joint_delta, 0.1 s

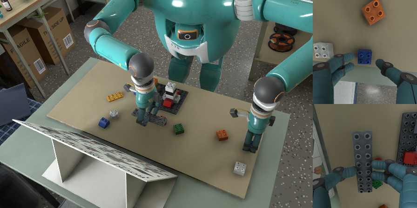R joints 111 30 -65 71 85 -98 -112, 565 13 80, 0 0 -100, -100 7 0, 25, tips 0 -23 129, 12 19 130, -12 19 131. L joints 111 86 -91 97 101 -77 34, 525 355 52, 0 0 -100, -100 0 0, 43, tips 0 31 145, 12 -30 147, -12 -29 147. Torso joints 385. Base. Camera 1056 305 784, -59 -31 -75, -38 92 -8

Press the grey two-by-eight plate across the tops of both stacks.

R510530495571529493548485t500503499i500499500m500498499 L505503502502501495501501t500500500i500501500m500500500 T497 B500500500
